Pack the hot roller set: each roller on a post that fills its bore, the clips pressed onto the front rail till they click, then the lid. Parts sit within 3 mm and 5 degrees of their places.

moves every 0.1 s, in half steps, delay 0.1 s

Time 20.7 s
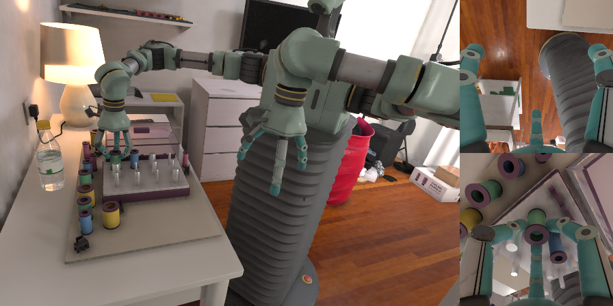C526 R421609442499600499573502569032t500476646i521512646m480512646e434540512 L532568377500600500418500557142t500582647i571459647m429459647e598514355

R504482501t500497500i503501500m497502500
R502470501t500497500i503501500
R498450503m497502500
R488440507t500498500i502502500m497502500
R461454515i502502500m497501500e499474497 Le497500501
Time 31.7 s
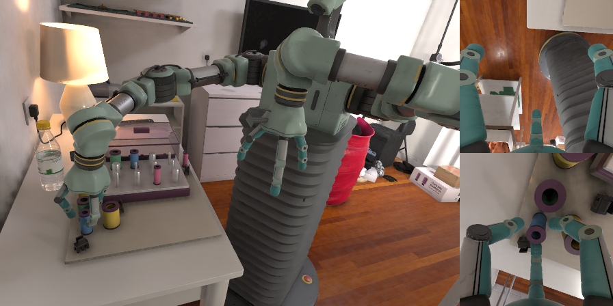C526 R425619380484599500596515523040t500472646i524514646m476514646e454549447 L532568376500600500418500557142t500582647i571459647m429459647e599514355

hold
Rt500503500i497498500m503498500
Rt500511500i490494500m510494500
Rt500511500i490494500
Rt500502500i497498499m503498499
Rt500505497i492495495m508496496
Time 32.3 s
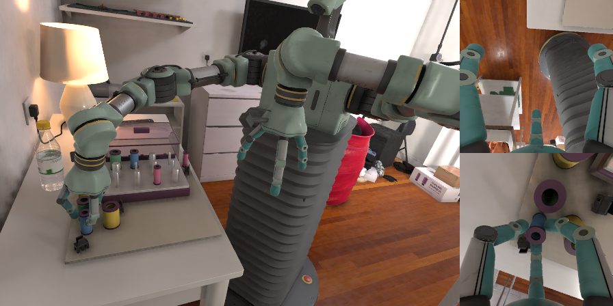C526 R425619380484599500596515523024t500480647i518510647m482510647e454549447 L532568376500600500418500557142t500582647i571459647m429459647e599514355

Rt500511494i485491491m514492492
R502494504t500509496i488493494m511494495
R502480504
R504460505
R506434509500502500500i489493495
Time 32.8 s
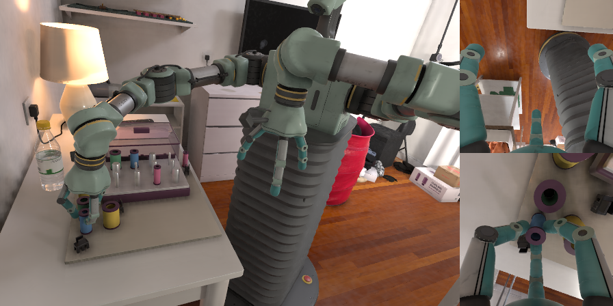C526 R425617380484599500596515523022t500481646i517510646m483509646e453548448 L532568376500600500418500557142t500582647i571459647m429459647e599514355

R511416519500504500500
R522406539500510500500
R536408561500516500500
R551422582500520500500t500509496i489492494m511494495
R561440596501522498500t500510496i487491493m512493494
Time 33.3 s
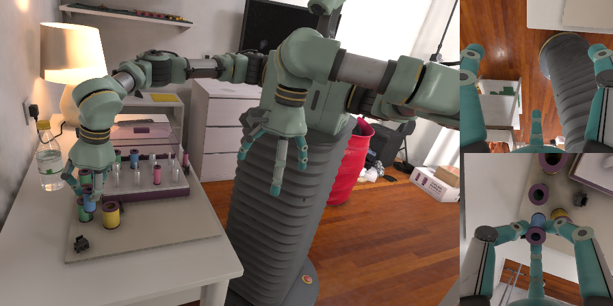C526 R429600386484599501597516517022t500481646i517510646m483509646e445537458 L532568376500600500418500557142t500582647i571459647m429459647e599514355

R566458607501522498500t500511495i485491492m514492493
R568466611501524498500t500512494i484490491m514492492
R571472613501524498500
R574472612501524498500
R572472611501522498500
